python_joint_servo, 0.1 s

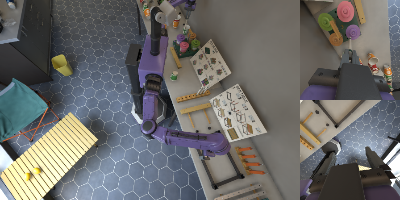R joints 169 81 33 83 -23 -148 58, 411 -572 432, 0 0 -100, 0 -100 0, 94. L joints 101 110 102 92 -32 -149 -58, 279 656 363, 0 -1 -100, -99 17 -1, 11. Torso joints 834. Base. Camera 131 -691 1264, -7 40 -91, 99 17 0
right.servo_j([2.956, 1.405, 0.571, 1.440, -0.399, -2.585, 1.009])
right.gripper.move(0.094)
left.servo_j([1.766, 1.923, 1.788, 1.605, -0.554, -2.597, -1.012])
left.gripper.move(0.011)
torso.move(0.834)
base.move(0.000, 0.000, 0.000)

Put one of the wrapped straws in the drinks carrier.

right.servo_j([2.957, 1.398, 0.571, 1.435, -0.392, -2.587, 1.010])
left.servo_j([1.836, 1.890, 1.589, 1.488, -0.832, -2.307, -1.267])
left.gripper.move(0.008)
torso.move(0.832)
